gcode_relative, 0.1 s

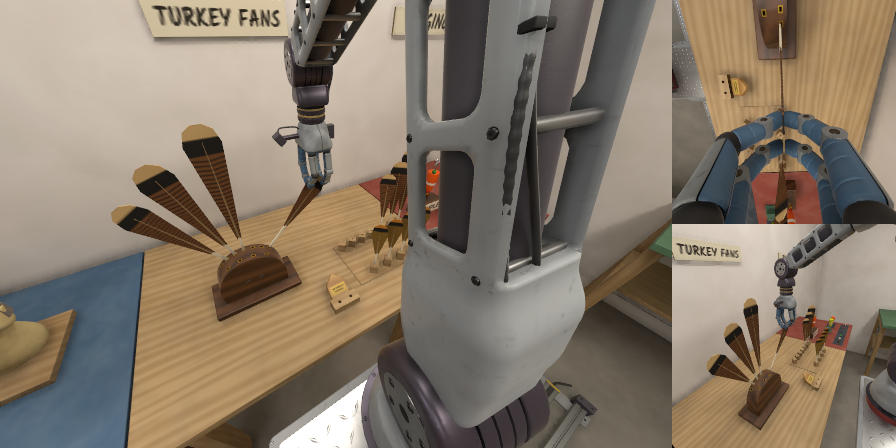R 751 -71 294, 1 0 -100, 100 -1 1, 0, tips 19 -6 145, 18 5 146, -18 5 146, -18 -6 146. Base. Camera 276 147 590, 65 -38 -65, -51 -86 0

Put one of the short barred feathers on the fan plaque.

G91 G1 X-0.3 Y0.5 Z-0.1
